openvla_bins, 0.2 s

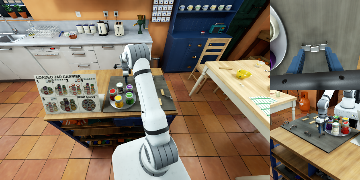R -83 -100 935, 0 68 73, -8 -73 68, 42. Camera 686, 0 -68 -73

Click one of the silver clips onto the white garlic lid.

128 134 135 128 128 128 98
